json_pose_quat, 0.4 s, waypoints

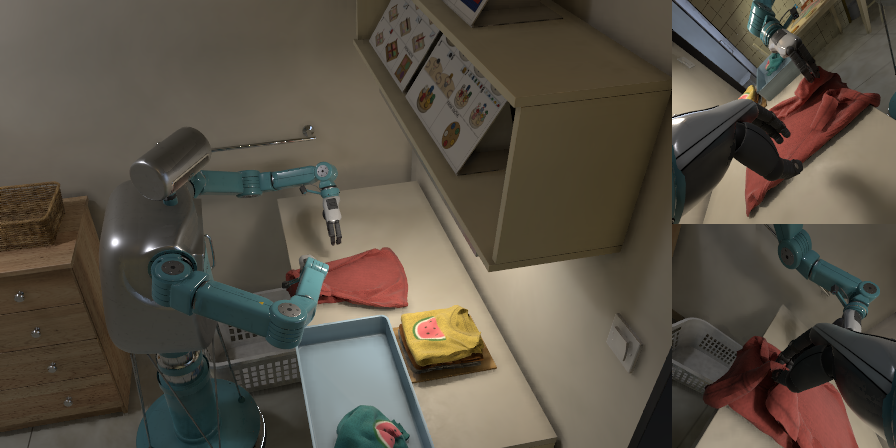R 440 18 71, 1 25 -97, 6 97 25, 0, tips 16 42 123, 22 57 125, 4 56 124. L 556 184 96, 0 -13 -99, -6 99 -13, 39, tips 15 -20 124, 21 -74 125, 4 -74 125. Base. Camera 289 -1435 1378, 14 79 -60, 98 -19 -3
{"right": {"position": [0.440, 0.018, 0.071], "rotation": [0.001, 0.031, 0.992, 0.125], "gripper": 0.000, "thumb": [0.016, 0.042, 0.123], "index": [0.022, 0.057, 0.125], "middle": [0.004, 0.056, 0.124]}, "left": {"position": [0.556, 0.184, 0.096], "rotation": [0.002, 0.032, -0.997, 0.064], "gripper": 0.039, "thumb": [0.015, -0.020, 0.124], "index": [0.021, -0.074, 0.125], "middle": [0.004, -0.074, 0.125]}, "base": [0.000, 0.000, 0.000]}

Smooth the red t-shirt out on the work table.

{"right": {"position": [0.439, 0.046, 0.051], "rotation": [0.003, 0.031, 0.989, 0.142], "thumb": [0.017, 0.054, 0.118], "index": [0.021, 0.047, 0.121], "middle": [0.004, 0.054, 0.123]}, "left": {"position": [0.573, 0.191, 0.090], "rotation": [0.000, 0.036, -0.998, 0.051], "gripper": 0.040}}
